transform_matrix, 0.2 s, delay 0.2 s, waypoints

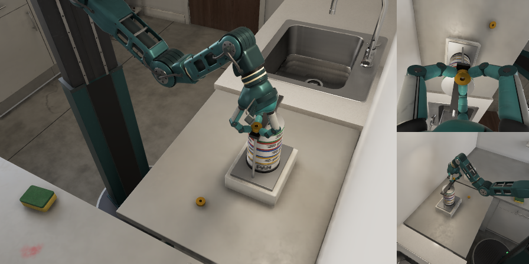R 648 112 276, 0 0 -100, -100 2 0, 24, tips 0 -21 136, 17 10 136, -18 10 135. Base. Camera 1064 -404 932, -56 43 -71, 66 74 -7
matrix: -0.016 -1.000 0.000 0.648 -1.000 0.016 0.002 0.112 -0.002 0.000 -1.000 0.276; gripper: 0.024; thumb: 0.000 -0.021 0.136; index: 0.017 0.010 0.136; middle: -0.018 0.010 0.135
base: 0.000 0.000 0.000

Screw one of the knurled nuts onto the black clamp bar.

matrix: -0.025 -1.000 0.000 0.648 -1.000 0.025 0.002 0.112 -0.002 0.000 -1.000 0.274; gripper: 0.009; thumb: 0.000 -0.017 0.133; index: 0.011 0.003 0.132; middle: -0.011 0.004 0.131
